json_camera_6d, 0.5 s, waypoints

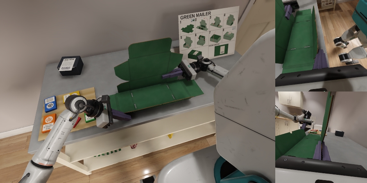R 148 -89 779, -96 26 -9, -26 -76 60, 2. L -48 128 659, 66 33 68, 25 76 -60, 0. Base. Camera 624, -3 -62 -78
{"right": {"position": [0.148, -0.089, 0.779], "rotation": [-0.092, -0.599, -0.796, -0.259, -0.757, 0.600], "gripper": 0.002}, "left": {"position": [-0.048, 0.128, 0.659], "rotation": [0.713, -0.564, -0.417, 0.247, 0.758, -0.604], "gripper": 0.000}, "base": [0.000, 0.000, 0.000]}

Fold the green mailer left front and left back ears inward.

{"right": {"position": [0.145, -0.085, 0.780], "rotation": [-0.095, -0.600, -0.794, -0.258, -0.755, 0.602], "gripper": 0.000}, "left": {"position": [-0.038, 0.060, 0.687], "rotation": [0.715, -0.566, -0.410, 0.251, 0.756, -0.605], "gripper": 0.000}, "base": [0.000, 0.000, 0.000]}
